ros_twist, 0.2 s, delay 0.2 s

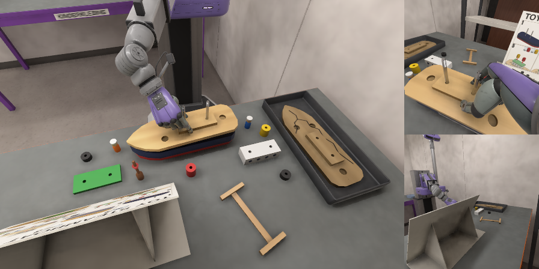R 678 -48 94, -8 48 -87, 99 16 0, 21, tips 17 18 122, 15 77 123, 7 33 70, -8 28 65, -17 31 56. Base. Camera 1102 -80 574, -61 11 -79, 17 99 1

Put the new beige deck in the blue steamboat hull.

twist: {linear: {x: 0.004, y: 0.000, z: -0.022}, angular: {x: 0.00, y: 0.00, z: 0.00}}
gripper: {position: 0.006}
thumb: {thumb_x: 0.000, thumb_y: 0.000, thumb_z: 0.000}
index: {index_x: 0.000, index_y: 0.000, index_z: 0.000}
middle: {middle_x: 0.000, middle_y: 0.000, middle_z: 0.000}
ring: {ring_x: 0.000, ring_y: 0.000, ring_z: 0.000}
little: {little_x: 0.000, little_y: 0.000, little_z: 0.000}
cmd_vel: {linear: {x: 0.000, y: 0.000}, angular: {z: 0.00}}
